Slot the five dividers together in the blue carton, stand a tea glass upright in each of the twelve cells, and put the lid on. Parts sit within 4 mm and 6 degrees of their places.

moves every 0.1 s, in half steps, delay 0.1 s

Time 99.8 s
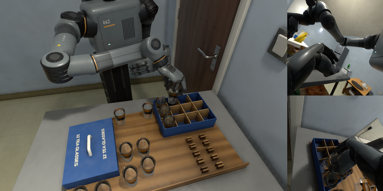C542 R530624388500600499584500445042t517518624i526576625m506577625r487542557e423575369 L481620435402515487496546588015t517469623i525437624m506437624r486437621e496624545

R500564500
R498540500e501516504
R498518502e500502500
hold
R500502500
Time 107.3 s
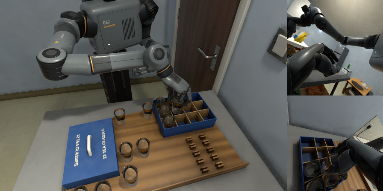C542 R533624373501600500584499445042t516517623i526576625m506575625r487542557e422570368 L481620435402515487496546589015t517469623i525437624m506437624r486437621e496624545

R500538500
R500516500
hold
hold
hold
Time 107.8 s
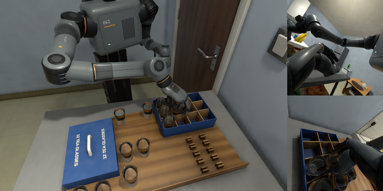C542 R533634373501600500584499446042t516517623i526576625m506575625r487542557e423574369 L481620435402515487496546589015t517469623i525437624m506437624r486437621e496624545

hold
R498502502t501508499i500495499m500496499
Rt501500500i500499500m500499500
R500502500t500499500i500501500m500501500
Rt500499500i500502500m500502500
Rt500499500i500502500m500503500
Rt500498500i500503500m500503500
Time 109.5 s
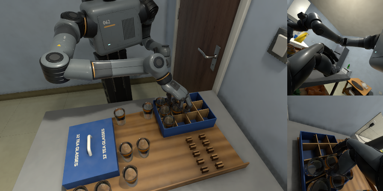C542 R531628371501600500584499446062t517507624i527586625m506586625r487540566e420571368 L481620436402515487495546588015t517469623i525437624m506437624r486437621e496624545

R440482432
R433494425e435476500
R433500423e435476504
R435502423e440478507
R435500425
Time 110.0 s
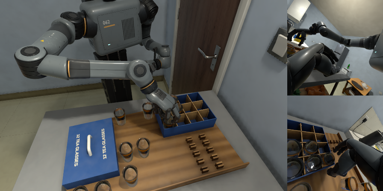C542 R515626353501600500584499446062t517507624i527586625m506586625r487540566e406566368 L481620435402515487496546589015t517469623i525437624m506437624r486437621e496624545

R435500423
R435502423500500502500
R435506427
R445512439
R464520458
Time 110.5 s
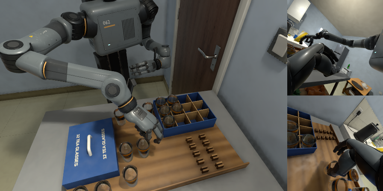C542 R497627332500600500584500446062t517507624i527586625m506586625r487540566e392562371 L481620435402515487496546589015t517469623i525437624m506437624r486437621e496625545

R483520479
R493510493
hold
hold
hold
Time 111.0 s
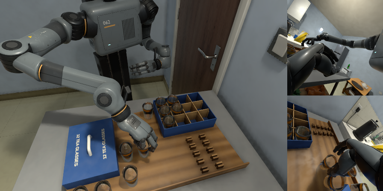C542 R493630328500600500584500446062t517507624i527586625m506586625r487540566e390562372 L481620435402515487496546588015t517469623i525437624m506437624r486437621e496625545

hold
R502516500t500506500i500495500m500494500
R504530501t500511500i499489500m500489500
R502528502t500512500i499489500m500488500
R500516500t500503500i500499500m500499500
R500508500t500507499i500499499m500499499r500500498
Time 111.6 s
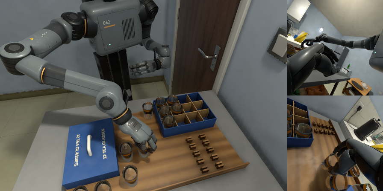C542 R494634329500600500584500446045t517515624i526577625m506577625r487540566e391564372 L481620435402515487496546589015t517469623i525437624m506437624r486437621e496625545

R500502500t501513498i500496499m500496498r500500497
R500482500t501514498i500493499m500493498e500484498
R500460500t501514498i499491499m500491498r500500497
R500434500t501514498r500500497
R502414502
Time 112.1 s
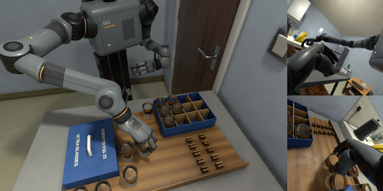C542 R494630328500600500584500446042t517518623i526576624m506577624r487540562e390560372 L481620435402515487496546589015t517469623i525437624m506437624r486437621e496625545

R516412513t501515497r500500497
R534424526
R556452541
R573478552r500501498e551500484
R580490557e561502483
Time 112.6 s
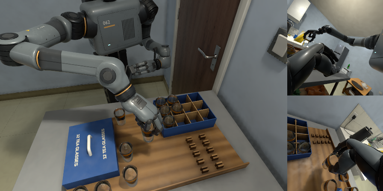C542 R503611335500600500584500446042t517518623i526576624m506577624r487540559e397556370 L481620435402515487496546589015t517469623i525437624m506437624r486437621e496624545

R580494557e563506486
R580498557r500501499e567510488
R578498557e570508493
R576500557 Le500500500
R572502554
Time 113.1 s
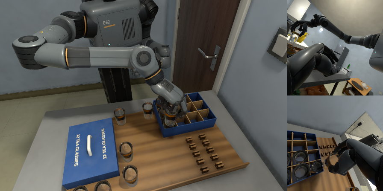C542 R523610349500600500584500446042t517518623i526576624m506577624r487542557e412557367 L481620435402515487496546588015t517469623i525437624m506437624r486437621e496625545

R553512539
R529526523
R511516508
hold
hold
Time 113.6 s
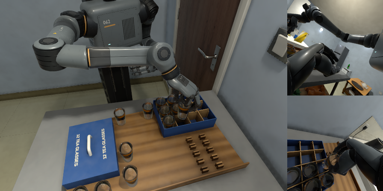C542 R536614358500600500584500446042t517518623i526576624m506577624r487542557e424560368 L481620435402515487495546589015t517469623i525437624m506437624r486437621e496624545

R500498502
hold
hold
hold
R502528502
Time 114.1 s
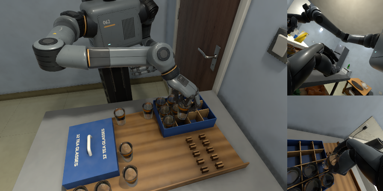C542 R536614358500600500584500446042t517518623i526576624m506577624r487542557e424560368 L481620435402515487496546589015t517469623i525437624m506437624r486437621e496624545

R501558504
R502576502
R500580498
R500566502
R500538500
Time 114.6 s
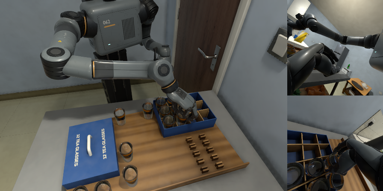C542 R536632358500600500584500446042t517518623i526576624m506577624r487542557e425570368 L481620435402515487496546589015t517469623i525437624m506437624r486437621e496624545

R500516502
hold
hold
hold
hold
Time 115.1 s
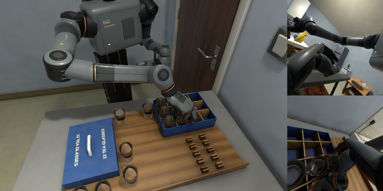C542 R536634359500600500584500446042t517518623i526576624m506577624r487542557e425571369 L481620435402515487496546589015t517469623i525437624m506437624r486437621e496624545

R500502500t500508499i500496499m500496499
Rt500499500i500499500m500499500
Ri500501500m500501500
Rt500499500i500502500m500502500
Rt500499500i500503500m500503500
Rt500498500i500503500m500503500
Rt500492500i501507500m500507500r500499504
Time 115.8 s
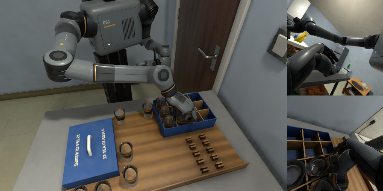C542 R536635359500600500584500446047t517516623i526578624m506579624r487542557e425571369 L481620435402515487496546589015t517469623i525437624m506437624r486437621e496624545

R500498500r500499505
Rr500499505
Rr500499506
hold
hold
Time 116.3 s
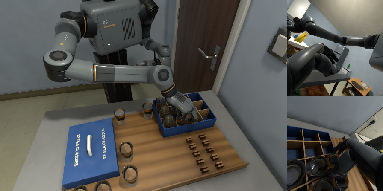C542 R536635359500600500584500446061t517508623i527585624m506586624r487540564e425571369 L481620435402515487496546588015t517469623i525437624m506437624r486437621e496624545

R500486500
R498464500r500500501
R480454489
R450464472
R426480456e430474495
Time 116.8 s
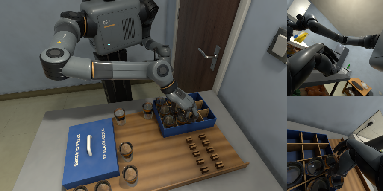C542 R533627357500600500584500446061t517508623i527585624m506586624r487540567e419567368 L481620436402515487495546588015t517469623i525437624m506437624r486437621e496624545

R415494450e421478500
R415500450e424480504
R417502450
R417500450
R415500450
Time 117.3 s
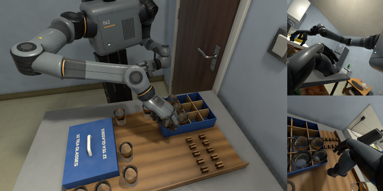C542 R512626345500600500584499446061t517508623i527585624m506586624r487540567e402562369 L481620435402515487496546589015t517469623i525437624m506437624r486437621e496625545

R415500450
R415502450
R417502450e450474522
R419506451
R434512459
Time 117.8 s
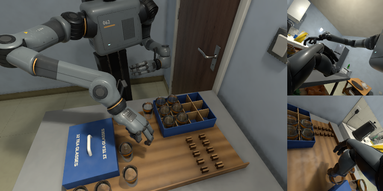C542 R486626330500600500584500446061t517508623i527585624m506586624r487540567e383556376 L481620435402515487496546589015t517469623i525437624m506437624r486437621e496625545

R455522475
R476518486
R493510495
hold
hold
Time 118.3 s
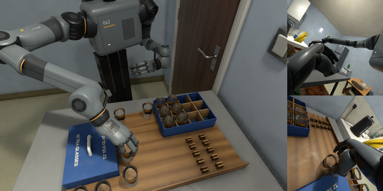C542 R477630325500600500584500446061t517508623i527585624m506586624r487540567e380556377 L481620435402515487496546589015t517469623i525437624m506437624r486437621e496625545

hold
hold
R502514500t500506500i499494500m500495500
R502528500t500512500i499488500m500489500
R502526500t500512500i499489500m500488500
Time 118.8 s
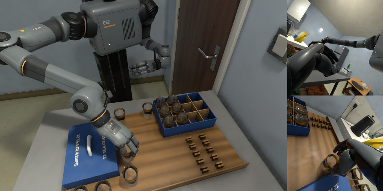C542 R477632325500600500584500446056t517511623i527582624m506583624r487540567e380556377 L481620436402515487496546588015t517469623i525437624m506437624r486437621e496625545

R500516498t500503500i500499500m500499500
R498508500t501506500i500499500m500500499r500501498
R498502500t501513498i500496499m500498499r500500497
R500480500t501514498i500493499m500494499r500500497
R502456500t501515498i499491499m500492499r500500497
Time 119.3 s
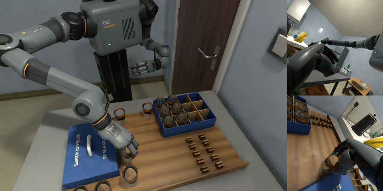C542 R477635325500600500584500446043t517518623i526577624m506578624r487540564e381558376 L481620435402515487496546589015t517469623i525437624m506437624r486437621e496625545

R500426500i499490499m500491499r500500497
R503408505r500500497
R523412524t501515497r500500497e501464504
R544432543
R560460558t501516497m500493498r500501497
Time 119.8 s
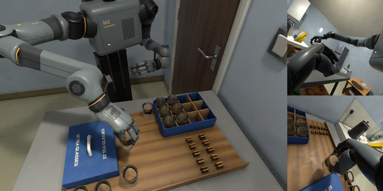C542 R482613329500600500584500446042t516518624i526576625m506577625r487540559e380550378 L481620435402515487496546588015t517469623i525437624m506437624r486437621e496624545

R570484570
R575496575
R575498577r500501499
R575498577
R575496575e562508477
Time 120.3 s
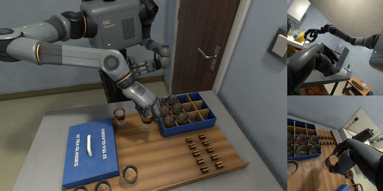C542 R503611349500600500584500445042t516518624i526576625m506577624r487542557e392553372 L481620435402515487496546589015t517469623i525437624m506437624r486437621e496624545

R573498574e568506480
R573498574e574510483
R573498576e577512486
R575496575e582510491 Le500500500
R575498575e587508498
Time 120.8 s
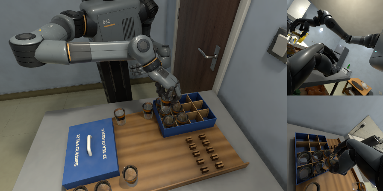C542 R524610370500600500584500446042t516518624i526576625m506577624r487542557e413556367 L481620435402515487496546588015t517469623i525437624m506437624r486437621e496624545

R573500574
R573498574
R568504569
R548516552
R528524531
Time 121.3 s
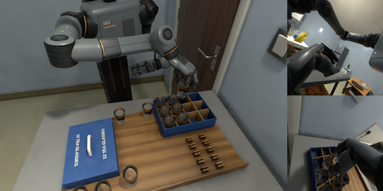C542 R542612389500600500584500446042t516518624i526576625m506577624r487542557e436559370 L481620436402515487496546588015t517469623i525437624m506437624r486437621e496625545

R512516512
hold
hold
hold
hold
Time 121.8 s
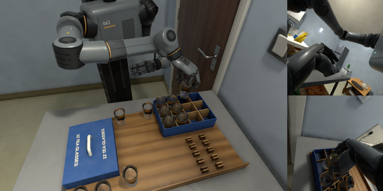C542 R544614390500600500584500446042t516518624i526576625m506577624r487542557e438560370 L481620435402515487496546589015t517469623i525437624m506437624r486437621e496625545

R501526504e504508503
R501556506e510524504
R501576504e504536503
R500582500e503542505 Le500504500
R500564500e503536505
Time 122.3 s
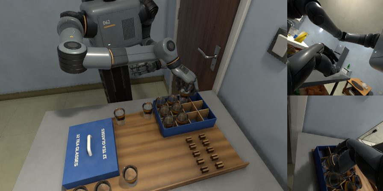C542 R544629391500600500584500446042t516518624i526576625m506577624r487542557e439568371 L481620435402515487496546589015t517469623i525437624m506437624r486437621e496625545

R500538500e503522505
R498518500e502512502
Re500502500
hold
R500502500
